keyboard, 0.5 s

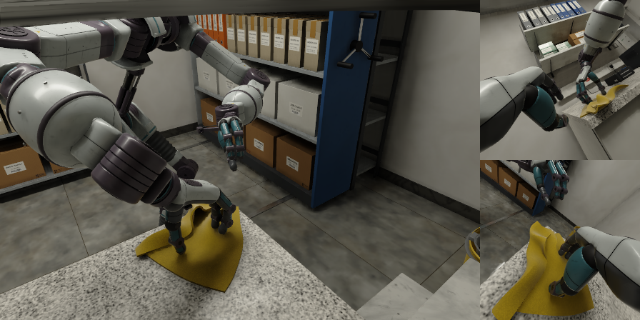R -99 451 497, 1 100 1, 74 -1 67, 75, tips 21 10 153, 30 105 155, 5 106 155. L -30 403 737, 15 53 -83, -9 85 53, 40, tips 21 -28 153, 30 -88 155, 6 -88 154. Camera 1339, -2 48 87, 100 3 0

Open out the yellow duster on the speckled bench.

R> f11 index 0 1 0
